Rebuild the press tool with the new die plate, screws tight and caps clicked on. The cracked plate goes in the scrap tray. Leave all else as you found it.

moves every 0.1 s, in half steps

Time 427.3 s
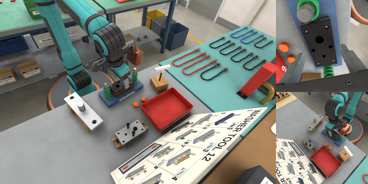C551 R487627363514598511436500577072

hold
R498500501500500500496
R498502501
R498506501
R498510501
R498512501
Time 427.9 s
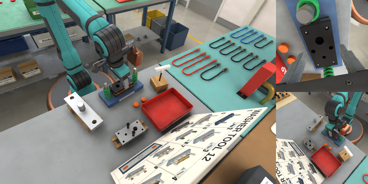C551 R487628363514598511436500577068

R498512501
R498512501
R498512501
R498512501
R498508501
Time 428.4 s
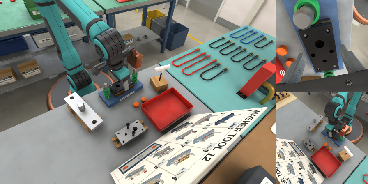C551 R487630363514598511436500577068

R499504503
hold
hold
hold
R498498501500500500460
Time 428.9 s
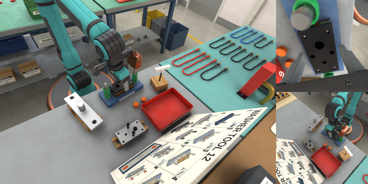C551 R487632363514598511436500577067

R498498501500500500460
R498498501500500500460
R500498500500500500490
R500498500500500500490
R500498500500500500490
R498498501
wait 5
R498496501
R498494501
R499490503
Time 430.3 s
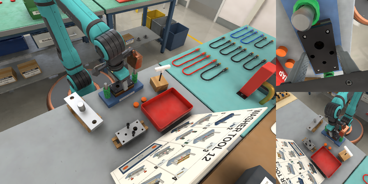C551 R487631363514598511436500577056

R499486503
R499484503
R498484501
R498484501
R498484501
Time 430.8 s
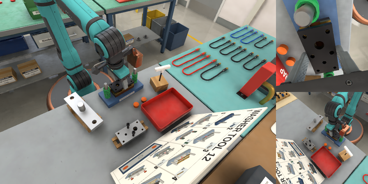C551 R487629363514598511436500577056

R498482501
R498482501
R498484501
hold
hold
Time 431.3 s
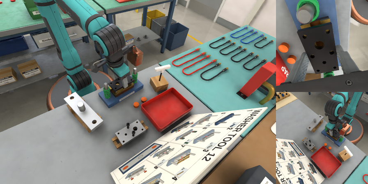C551 R487627363514598511436500577056

hold
R498488501
R500480500
R502466499
R506458494
R519460480
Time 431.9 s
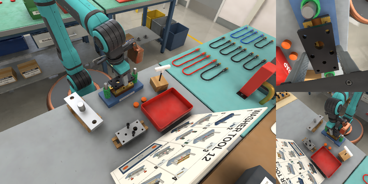C551 R488622363514598511436500577056

R533468461
R548480443
R556488429
R553492424
R541494423
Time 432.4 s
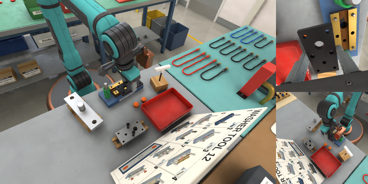C551 R498619350513598512436500577056

R515496422
R488498419
R462498418
R450498416
R441500416
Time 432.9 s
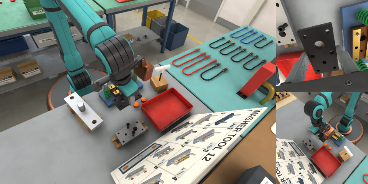C551 R494620333514598512436500577056

R441502416
R438500416
R438498416
R438498416
R439498417
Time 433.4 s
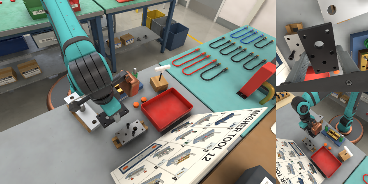C551 R482620315514598512436500577056

R442498418
R442500418
R441500416
R441500416
R444502417
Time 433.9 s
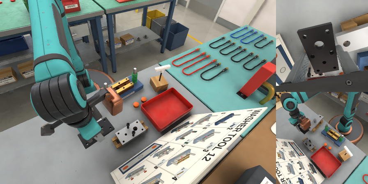C551 R470621297514598512436500577056

R447508424
R458524439
R468544456
R481562479
R492574493
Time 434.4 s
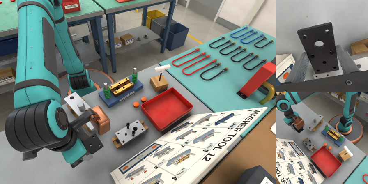C551 R463630286514598512436500577056

R498570501
R498558501
R500540500
R499526503
R501512502
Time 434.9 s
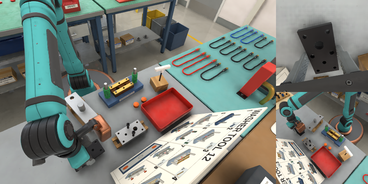C551 R463641286514598511436500577056

hold
R499498503
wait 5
R501494502
hold
hold
R501496502
R501498502
R501500502
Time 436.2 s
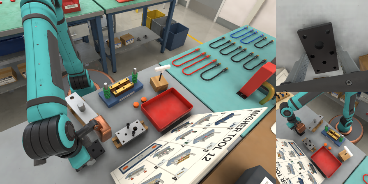C551 R463642286514598511436500577056

R499500503
R499500503
R499502503
R499502503
R501502502
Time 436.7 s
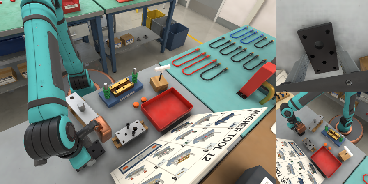C551 R463643286514598511436500577056

R501500502
R501500502
R501502502
R498502501
R498504501
R501496502
R501496502
hold
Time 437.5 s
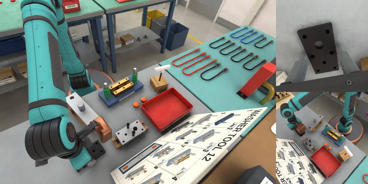C551 R463644286514598511436500577056

hold
hold
hold
R498498501500500500515
R498498501500500500514
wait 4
R501490502
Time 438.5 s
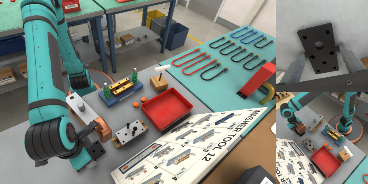C551 R463644286514598512436500577070

R501482502
R501466502
R499454503
R499436503
R499422503
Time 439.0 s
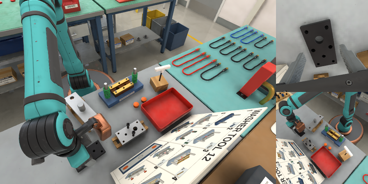C551 R463637286514598512436500577070

R501412506
R502410512500500500460
R511420528500500500460
R520436546500500500460
R532458569
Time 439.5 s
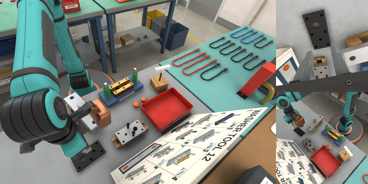C551 R464621289514598512436500577029

R540474586
R545486594
R548490597
R550490596
R550492596
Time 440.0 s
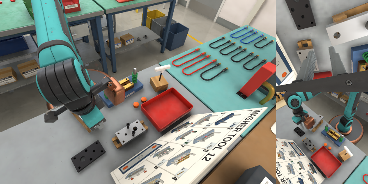C551 R473617308513598511436500577029

R549492599
R548492600
R548492600
R547492598
R548492597
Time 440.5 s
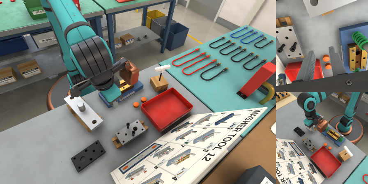C551 R483616326513598511436500577029

R548492597
R546492596
R541496596
R526504594
R509516589
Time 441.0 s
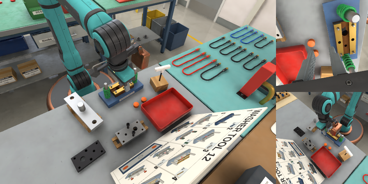C551 R493615347513598511436500577029

R492532578
R483542563
R484548541
R491548521
R495540507
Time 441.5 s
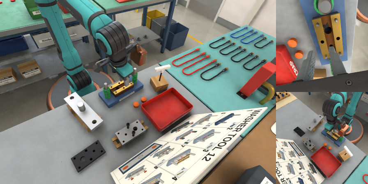C551 R491624359514598511436500577029

R499528503
R497514502
hold
R498500501
hold
hold
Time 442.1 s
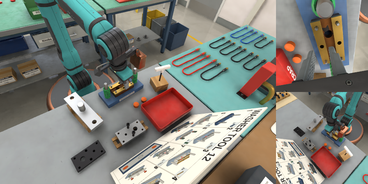C551 R491628360514598511436500577029

R498500501500500500503
R498504501502500499500
R498508501502500496495
R499510503504500495500
R498510504504500495500
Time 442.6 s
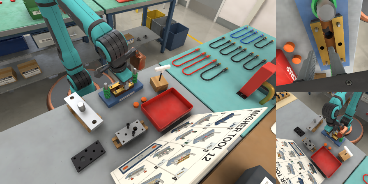C551 R491630360516598513436500577027

R498512504504500495500
R498512501
R498512501
R498512501
R498512501
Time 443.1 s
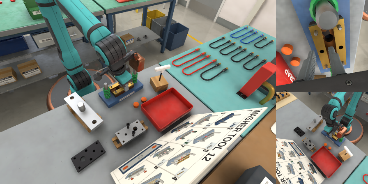C551 R491632360517597515436500577027

R498510501
hold
R499502503
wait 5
R498500501
hold
hold
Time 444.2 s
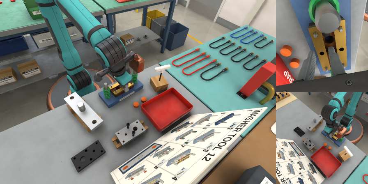C551 R491634360517597515436500577027

R497500499500500500473
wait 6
R498498501
R498496501
R498494501
R498490501
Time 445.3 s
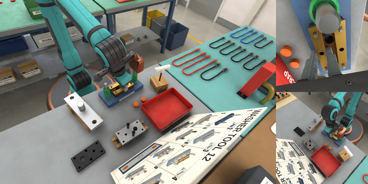C551 R491634360517597515436500577018

R498486501
R498484501
R498484501
R498482501
R500482500
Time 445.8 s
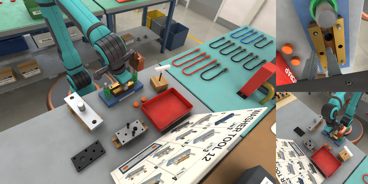C551 R491631360517597515436500577018

R500482500
R498482501
R498484501
R498488501
R498492501
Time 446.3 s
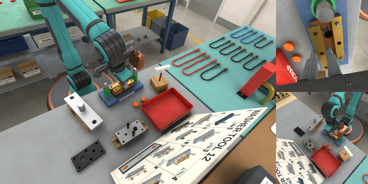C551 R491628360517597515436500577018

hold
hold
R499496503
R499490503
R498482501
R501470497
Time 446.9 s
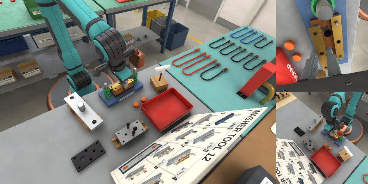C551 R491627360517597515436500577018

R506464490
R522468474
R535480457
R544492440
R539498432
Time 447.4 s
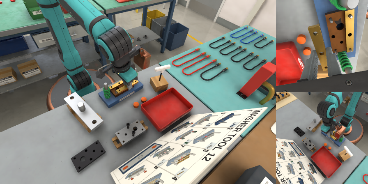C551 R497622352517597515436499577018

R520504426499500498500
R500512424
R482518420
R474524418
R473528421
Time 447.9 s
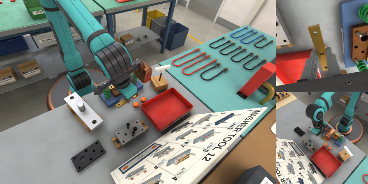C551 R496626336518597515436500577018

R476534429
R479544447
R486554467
R491560484
R497554495
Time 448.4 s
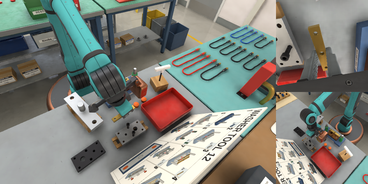C551 R493636326518597515436500577018

R498544501500500500500
R498530501
R498516501
hold
hold
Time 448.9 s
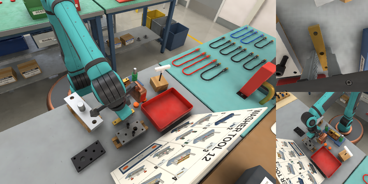C551 R493642326518597515436500577018

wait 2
R499498503
R499500503
R501502502
R500504500
R500504500
R498504501
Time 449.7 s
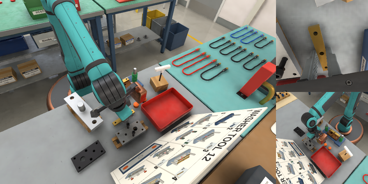C551 R493643326517597515436500577018

R498502501
R498502501
R498502501
R498504501
R498496501
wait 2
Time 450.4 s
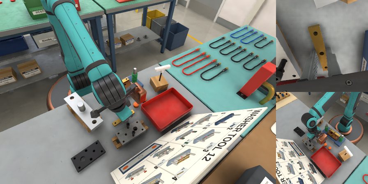C551 R493644326517597515436500577018

hold
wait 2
R501498502500500500515
R501498502500500500510
hold
R498498501
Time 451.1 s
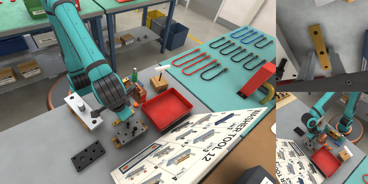C551 R493644326517597515436500577028

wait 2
R498492501
R498484501
R498468501
R498456501
R498438501
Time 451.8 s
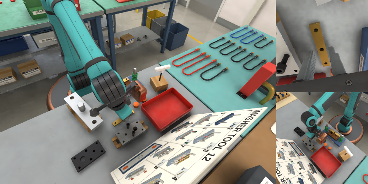C551 R493640326518597515436500577028

R498426501
R499414503
R498410508
R498420522
R498436540
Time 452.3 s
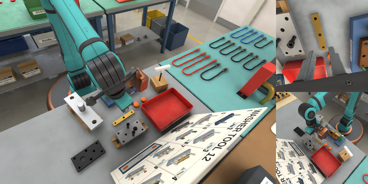C551 R493624327518597515436500577028

R498460565
R497478584
R497488596
R496494601
R493496601
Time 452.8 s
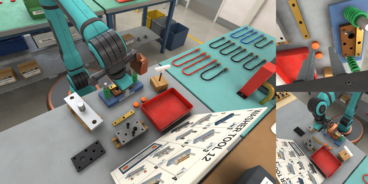C551 R492618343517597514436500577028

R488498599
R476502594
R465506589
R460516576
R465524559
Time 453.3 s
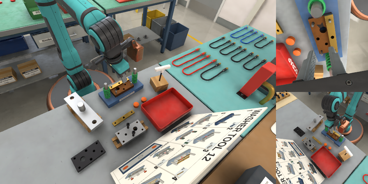C551 R487620362517597514436500577028

R475534537
R488540519
R495538507
R499528503
hold
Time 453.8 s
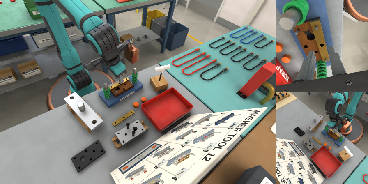C551 R485627367517597515436500577028

hold
hold
R498498501
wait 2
R499500503
R499504503
R498508504
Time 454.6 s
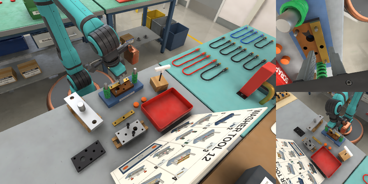C551 R485628367517597515436500577028

R497510502
R497512502
R498514501
R499514503
R499512503
